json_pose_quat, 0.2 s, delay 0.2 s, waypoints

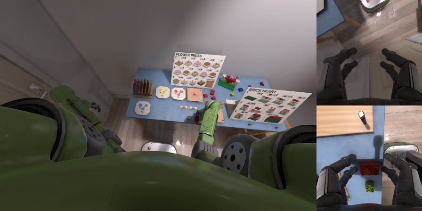R 399 -311 797, 0 0 -100, -100 5 0, 68, tips 18 -41 146, 18 42 147, -18 40 146, -18 -39 147. L 291 473 991, -1 0 -100, -89 45 0, 58, tips 19 37 146, 18 -37 147, -18 -37 147, -18 37 146. Base. Camera 92 7 1666, 41 4 -91, 11 -99 0
{"right": {"position": [0.399, -0.311, 0.797], "rotation": [0.000, 0.690, -0.724, 0.002], "gripper": 0.068, "thumb": [0.018, -0.041, 0.146], "index": [0.018, 0.042, 0.147], "middle": [-0.018, 0.040, 0.146], "ring": [-0.018, -0.039, 0.147]}, "left": {"position": [0.291, 0.473, 0.991], "rotation": [0.003, 0.525, -0.851, -0.001], "gripper": 0.058, "thumb": [0.019, 0.037, 0.146], "index": [0.018, -0.037, 0.147], "middle": [-0.018, -0.037, 0.147], "ring": [-0.018, 0.037, 0.146]}, "base": [0.000, 0.000, 0.000]}

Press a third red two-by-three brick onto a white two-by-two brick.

{"right": {"position": [0.400, -0.311, 0.834], "rotation": [0.001, 0.639, -0.769, 0.003], "gripper": 0.066, "index": [0.018, 0.041, 0.147], "middle": [-0.018, 0.041, 0.146], "ring": [-0.018, -0.041, 0.147]}, "left": {"gripper": 0.057}}
